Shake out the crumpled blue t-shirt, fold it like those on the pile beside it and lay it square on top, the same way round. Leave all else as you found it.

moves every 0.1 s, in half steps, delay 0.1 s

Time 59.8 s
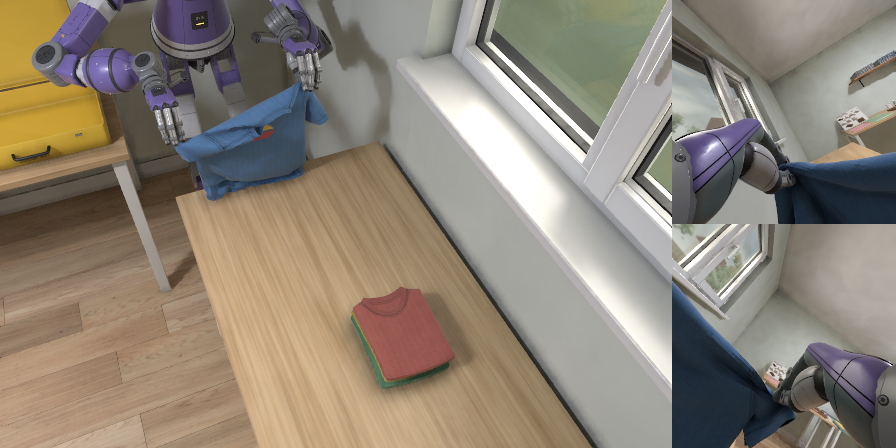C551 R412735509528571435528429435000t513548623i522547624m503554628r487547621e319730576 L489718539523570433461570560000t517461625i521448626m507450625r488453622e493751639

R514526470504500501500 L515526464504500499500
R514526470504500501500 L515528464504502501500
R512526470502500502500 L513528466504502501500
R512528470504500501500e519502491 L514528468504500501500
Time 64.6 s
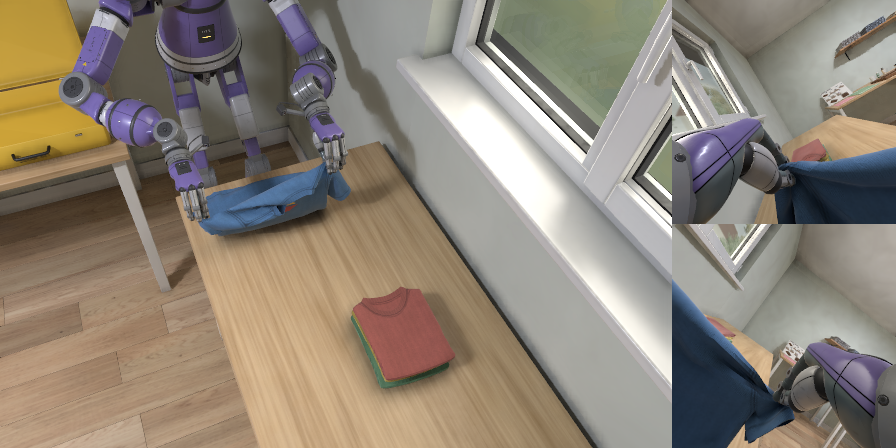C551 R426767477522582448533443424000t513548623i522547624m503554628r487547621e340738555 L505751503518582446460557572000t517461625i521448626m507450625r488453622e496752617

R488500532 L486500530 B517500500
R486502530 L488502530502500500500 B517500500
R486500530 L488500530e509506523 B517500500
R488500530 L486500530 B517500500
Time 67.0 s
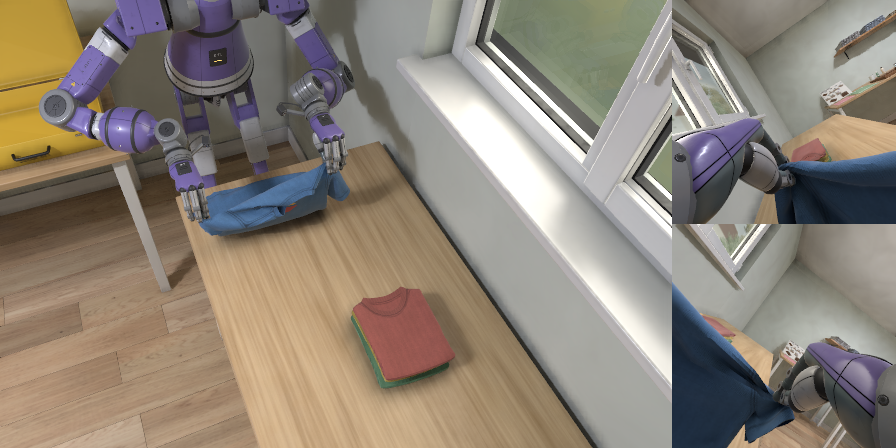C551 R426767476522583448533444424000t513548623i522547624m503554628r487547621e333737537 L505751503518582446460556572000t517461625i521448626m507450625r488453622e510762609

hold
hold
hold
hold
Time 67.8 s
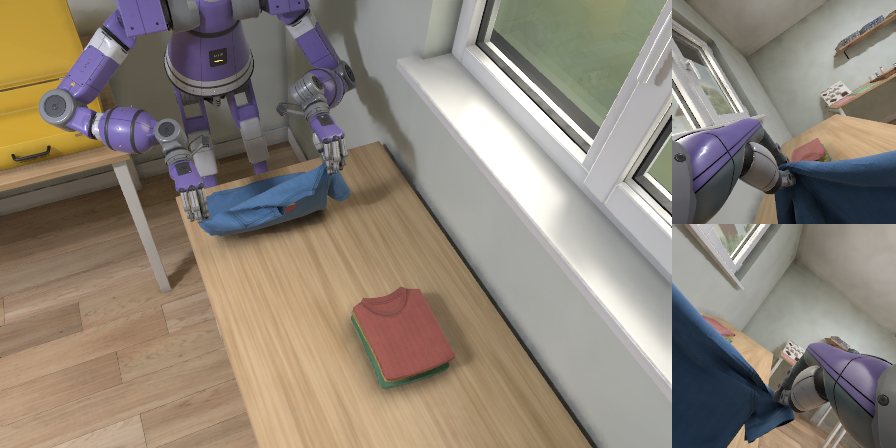C551 R425767476522583448533444424000t513548623i522547624m503554628r487547621e333737537 L505751503518582446460556572000t517461625i521448626m507450625r488453622e511761609

hold
hold
hold
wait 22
R506508487504500501500 L508512483504500501500
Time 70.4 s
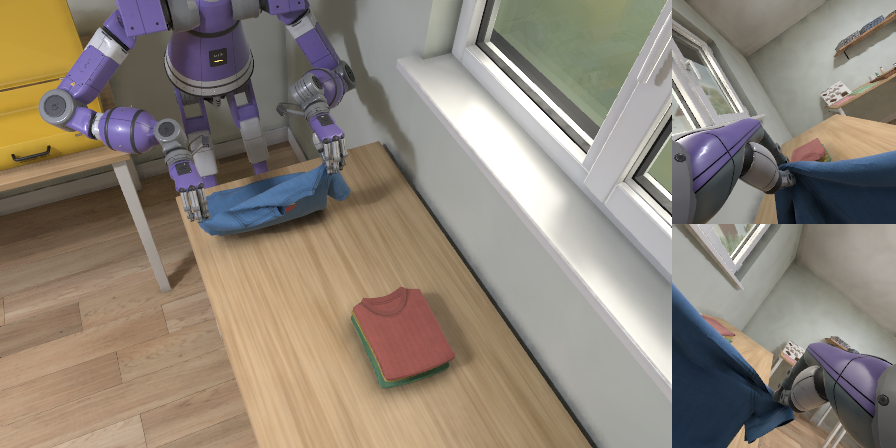C551 R426767476522583448533444424000t513548623i522547624m503554628r487547621e333737537 L505751503518582446460556572000t517461625i521448626m507450625r488453622e511761609

R514518472508500503500 L517522465506500501500
R517522465509500505500 L520526457508502501500
R516520468509500505500 L517524459508502501500
R514518472510500503500 L515522462506502503500
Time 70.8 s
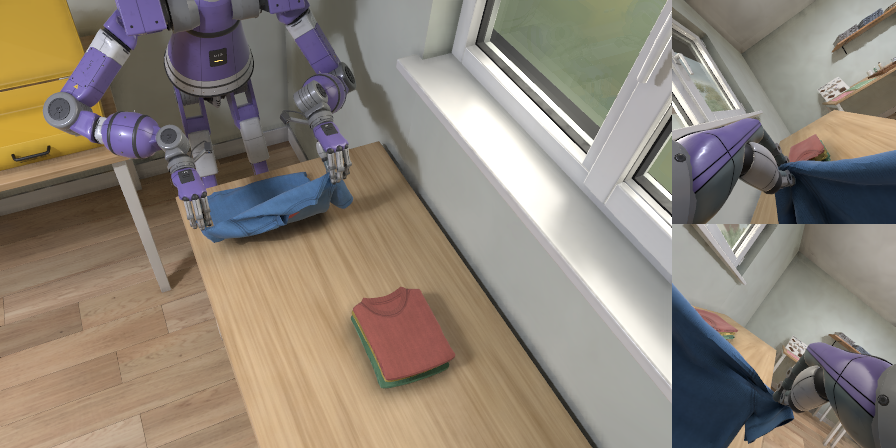C551 R428770472520585452534448422000t513548623i522547624m503554628r487547621e337739534 L508755496518585450460553575000t517461625i521448626m507450625r488453622e511760604

R514518472510500503500 L517522461506502503500
R514518472509500505500 L517524463508500501500
R514514472509500505500 L515522466508500501500
R512514472511500505500 L515522466506502501500
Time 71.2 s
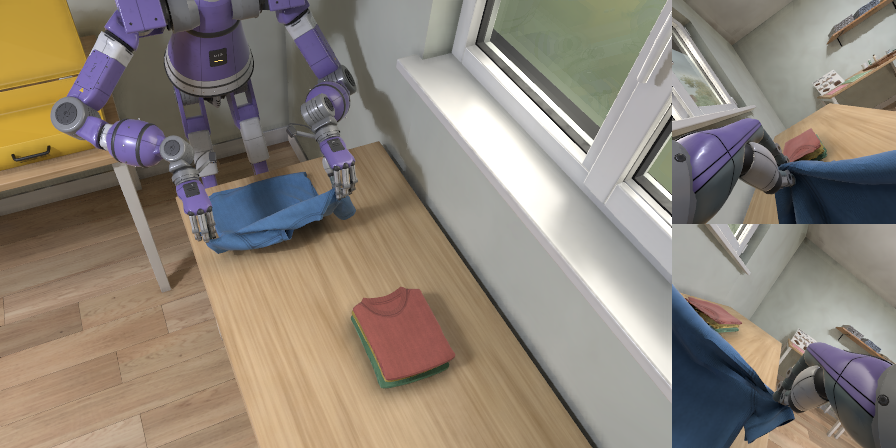C551 R431775465518589458535455418000t513549623i522547624m503554628r487547621e342739531 L511760488516588455460548578000t517461625i521448626m507450625r488453622e510758598

R511512474510500503500 L516520468506502501500
R511510474511500505500e521488479 L514520468508500503500
R511510474513500506500 L512518468510502503500
R511510474513500506500 L514518470510502503500
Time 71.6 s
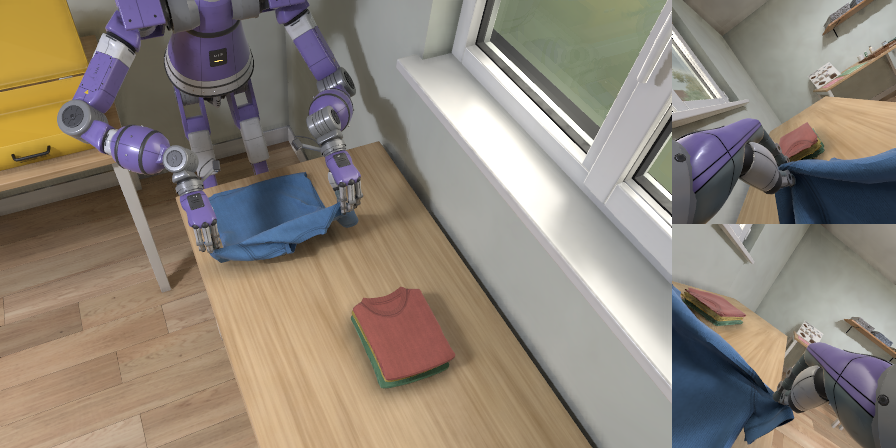C551 R433778460515593466537463415000t513549623i522547624m503554628r487547621e348738527 L515765481514591460460542581000t517461625i521448626m507450625r488453622e510755591

R511508474513500506500 L514516470510502503500
R511508476515500506500 L514516470510502503500
R509508477515500506500 L512516472510502503500
R509508477513500506500 L510516472510500503500
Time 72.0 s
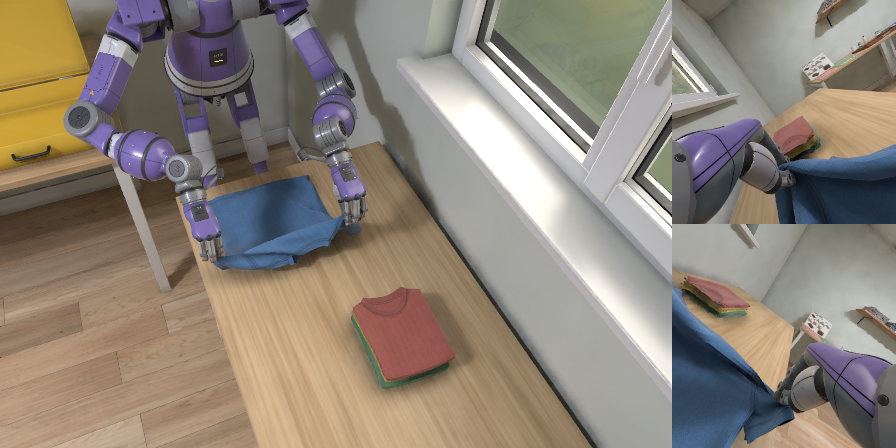C551 R436780455510597476538474411000t513549623i522547624m503554628r487547621e354736522 L518769474512594468460534585000t517461625i521448626m507450625r488453622e509751584

R511506476513500506500 L510516472510500503500
R509506479513500506500 L511514474510502503500
R509504479515500506500 L511514476510502503500
R509504479515500506500 L511514476510502503500
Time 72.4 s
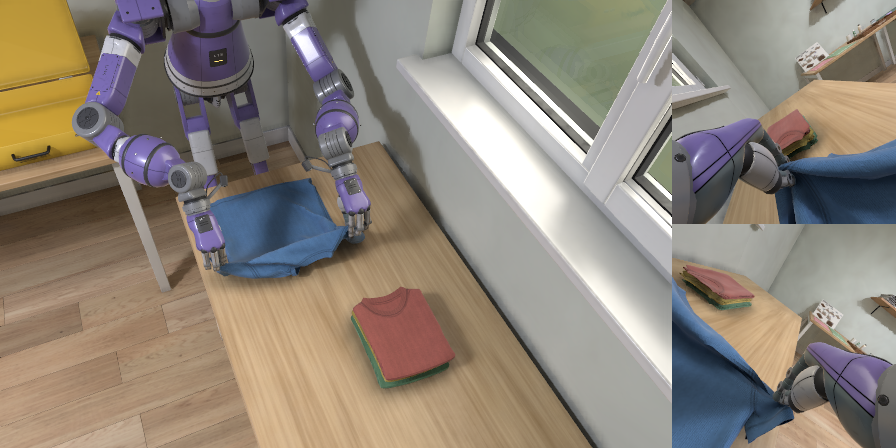C551 R438782450506599486539485409000t513549623i522547624m503554628r487547621e361733519 L520773469510596475460526588000t517461625i521448626m507450625r488453622e507746576

R508502483511500505500 L509512479508502503500
R505502491506500503500 L506506487504500501500
R502500498
hold
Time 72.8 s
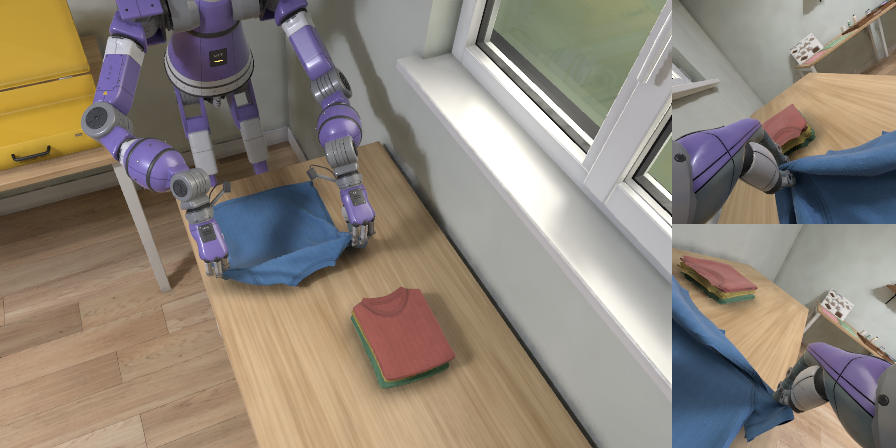C551 R439782447502600495540494408000t513549622i522547624m503554628r487547621e368731516 L522776465508598481461520590000t517461625i521448626m507450625r488453622e505741570

hold
hold
hold
hold
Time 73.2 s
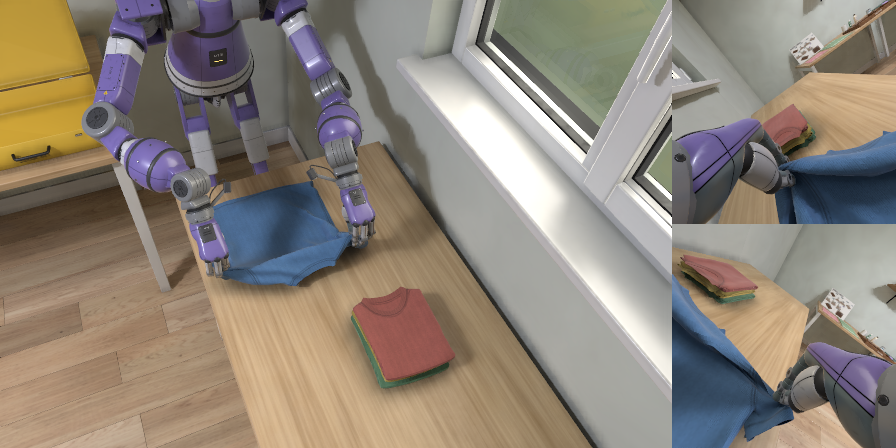C551 R439782447502600495540494408000t513549622i522547624m503554628r487547621e368731516 L522776465508598481461520590000t517461625i521448626m507450625r488453622e505741570

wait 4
R503504492 L505508491
R506510483 L509516481498500498500
R507514481 L509520477495500497500
R510514483 L507520479494500497500
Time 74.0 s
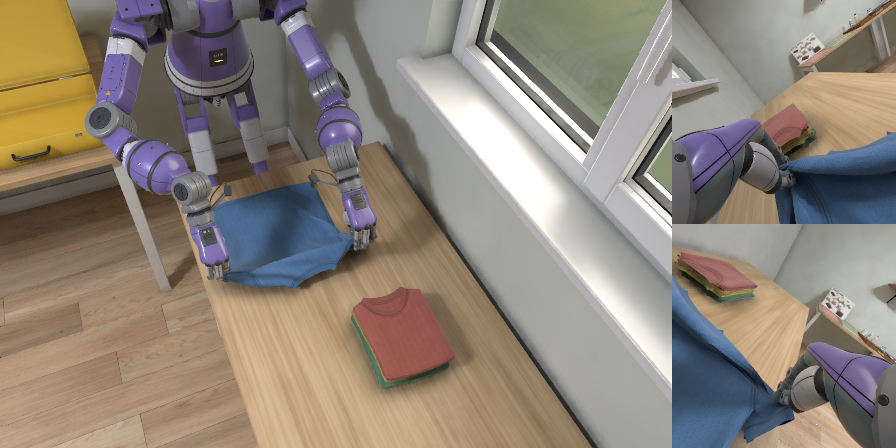C551 R440784444502600495540495408000t513549622i522547624m503554628r487547621e370731516 L523778462508598480461521589000t517461625i521448626m507450625r488453622e504740569

R508512485 L508520485494500497500
R507512489 L506518487
R505512489 L506520487496500499500
R505514489 L505520489494500497500
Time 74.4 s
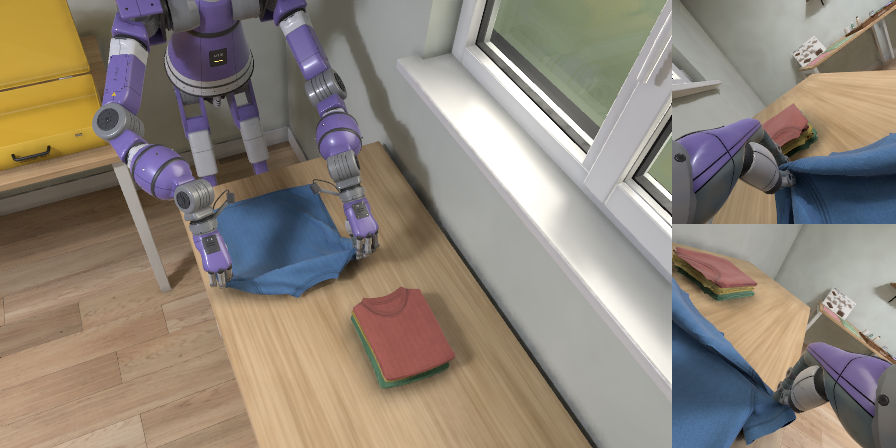C551 R441787441502600495540495408000t513549622i522547624m503554628r487547621e374732516 L525782458510597477461525589000t517461625i521448626m507450625r488453622e502739566

R503514494 L501520494494500497500
R502514498 L499522496496500499500
R500514500 L500520498
R500516500 L502520500498500498500
